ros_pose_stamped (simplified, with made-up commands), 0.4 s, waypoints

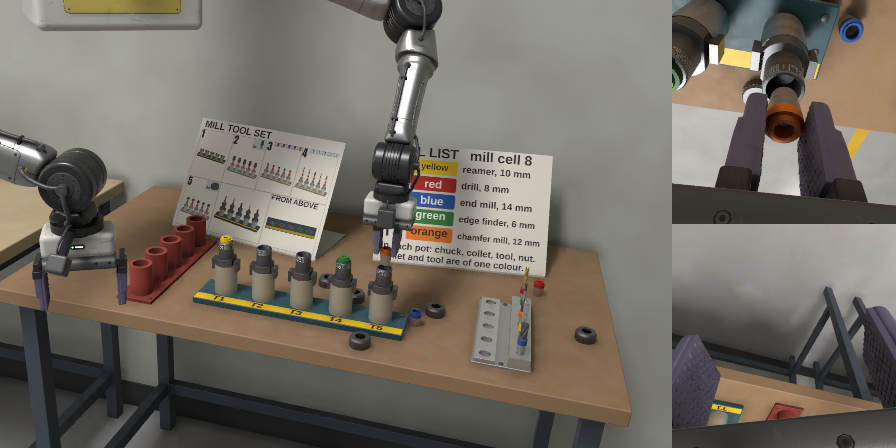R 481 -180 240, 1 0 -100, -25 -97 0, 94. L 392 411 176, 0 0 -100, 70 71 1, 24. Base. Camera 1420 -343 736, -79 49 -38, 50 86 6
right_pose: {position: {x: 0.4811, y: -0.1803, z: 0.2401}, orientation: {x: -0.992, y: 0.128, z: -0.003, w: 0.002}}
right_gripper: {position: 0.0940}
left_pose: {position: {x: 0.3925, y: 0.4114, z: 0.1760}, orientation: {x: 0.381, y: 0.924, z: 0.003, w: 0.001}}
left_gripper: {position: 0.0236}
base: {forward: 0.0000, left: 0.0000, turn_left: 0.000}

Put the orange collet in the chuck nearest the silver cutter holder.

right_pose: {position: {x: 0.4811, y: -0.1801, z: 0.2400}, orientation: {x: -0.992, y: 0.128, z: -0.003, w: 0.002}}
left_pose: {position: {x: 0.3932, y: 0.4107, z: 0.1632}, orientation: {x: 0.381, y: 0.924, z: 0.002, w: 0.002}}
left_gripper: {position: 0.0146}
base: {forward: 0.0000, left: -0.0001, turn_left: 0.000}
